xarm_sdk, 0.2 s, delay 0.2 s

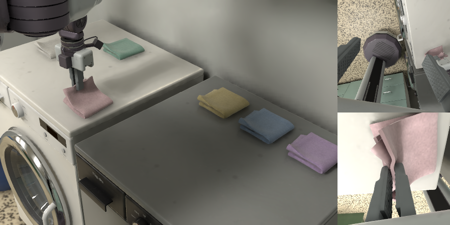R 504 -148 52, 0 0 -100, -57 -82 0, 7. L 552 138 353, 0 0 -100, 27 -96 0, 104. Camera -601 -439 738, 82 1 -57, 3 -100 2
right.set_servo_cartesian([503.5, -148.0, 52.3, 179.8, -0.1, -34.8])
right.set_gripper_position(61)
left.set_servo_cartesian([551.8, 138.2, 352.7, 180.0, 0.0, 15.9])
left.set_gripper_position(850)

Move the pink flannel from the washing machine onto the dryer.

right.set_servo_cartesian([503.3, -148.3, 55.3, 179.7, 0.1, -34.8])
right.set_gripper_position(54)
left.set_servo_cartesian([552.3, 138.2, 352.4, 180.0, 0.0, 15.9])
